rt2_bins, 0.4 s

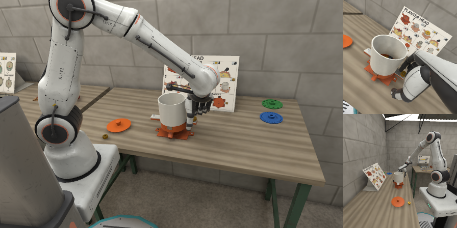R 338 -390 103, 0 17 -98, 100 -2 0, 45, tips 21 21 176, 23 112 177, 9 61 105, -14 57 94, -30 56 85. Base. Camera -460 -455 627, 84 15 -52, 13 -99 -7

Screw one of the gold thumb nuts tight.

0 131 116 128 128 128 128 171 128 128 128 127 128 128 128 128 128 128 128 128 128 128 128 128 128 128
